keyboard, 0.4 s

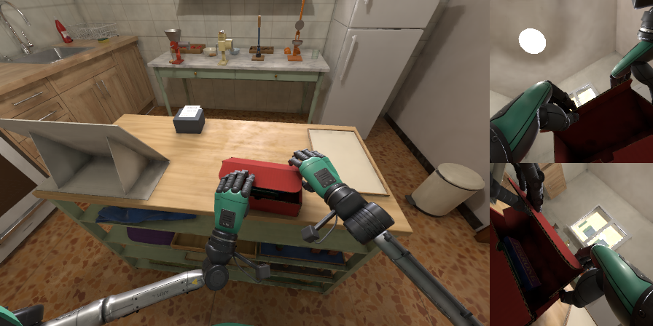R 150 393 371, -8 70 71, -44 -66 61, 50, tips 15 14 124, 21 79 126, 4 79 125, -13 80 122, -27 82 109. L 8 366 322, 31 9 95, -3 100 -8, 0, tips 15 -42 125, 21 -54 125, 4 -55 126, -13 -54 123, -27 -56 109. Base. Head 6 39. Camera 1340, -1 69 72, 100 1 0

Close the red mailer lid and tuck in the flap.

R> d2 f2 w5 i4 q1 j1 x1 L> thumb -4 23 12 index 1 -10 4 middle -1 -7 4 ring -1 -5 2
